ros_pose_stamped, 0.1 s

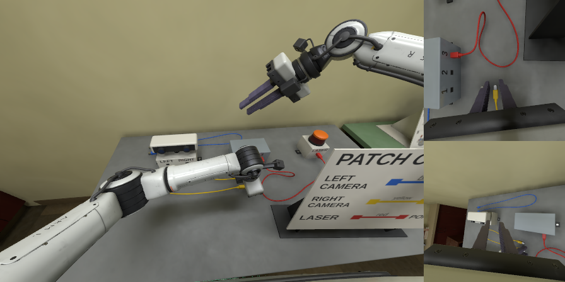R 553 -149 294, 27 59 -76, -3 -78 -62, 26. L 412 -172 19, 21 -23 -95, -97 -14 -18, 27. Base. Head -4 46. Camera 150 -5 557, 70 -5 -72, -7 -100 0
right_pose: {position: {x: 0.5531, y: -0.1495, z: 0.2944}, orientation: {x: -0.935, y: 0.060, z: -0.123, w: 0.326}}
right_gripper: {position: 0.0259}
left_pose: {position: {x: 0.4123, y: -0.1719, z: 0.0185}, orientation: {x: 0.739, y: -0.655, z: 0.154, w: 0.017}}
left_gripper: {position: 0.0268}
base: {forward: 0.0000, left: 0.0000, turn_left: 0.000}
head: {pan: -0.067, tilt: 0.800}

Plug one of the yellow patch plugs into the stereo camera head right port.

right_pose: {position: {x: 0.5533, y: -0.1496, z: 0.2942}, orientation: {x: -0.935, y: 0.060, z: -0.123, w: 0.326}}
left_pose: {position: {x: 0.4122, y: -0.1729, z: 0.0175}, orientation: {x: 0.739, y: -0.655, z: 0.157, w: 0.015}}
left_gripper: {position: 0.0000}
head: {pan: -0.065, tilt: 0.797}
